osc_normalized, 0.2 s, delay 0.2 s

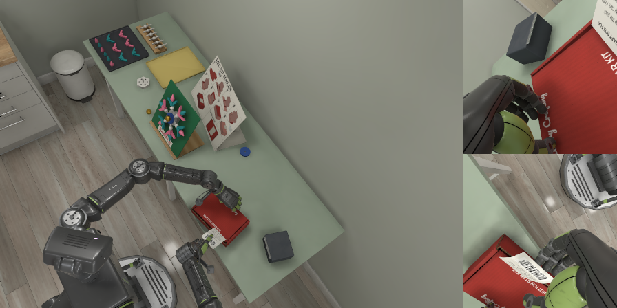R 448 -97 1024, 83 29 -47, -45 -13 -88, 39, tips 15 20 124, 21 74 125, 4 75 125, -12 75 122, -28 77 110. L 635 7 940, 21 3 -98, -33 94 -4, 33, tips 15 -23 125, 21 -71 125, 4 -71 125, -12 -71 122, -28 -73 109. Base. Camera 224 -346 2444, 34 34 -88, 82 -57 10

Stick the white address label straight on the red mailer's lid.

[0.042, 0.030, -0.006, -0.004, -0.002, 0.007, 0.30, 0.002, 0.033, -0.003, 0.000, 0.007, 0.004, 0.000, -0.010, 0.000, 0.000, -0.024, 0.000, 0.000, -0.011, 0.000, 0.003, -0.003, 0.023, 0.000, 0.000, 0.000, 0.32, 0.000, 0.000, 0.000, 0.000, 0.000, 0.000, 0.000, 0.000, 0.000, 0.000, 0.000, 0.000, 0.000, 0.000, 0.000, 0.000, 0.000, 0.000]
